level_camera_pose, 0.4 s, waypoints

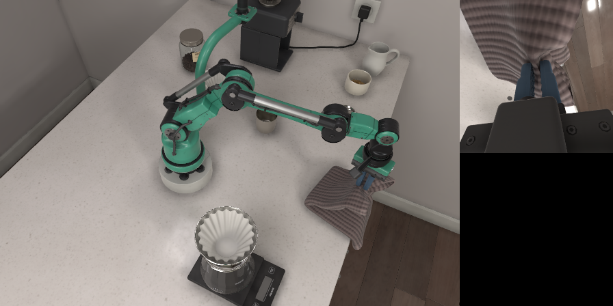R 307 709 444, 4 100 -1, 77 -4 -64, 8. Camera 841, 0 80 60, 100 0 0
R577677361504600499577496436008

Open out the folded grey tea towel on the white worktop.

R562670373503600499577498436000
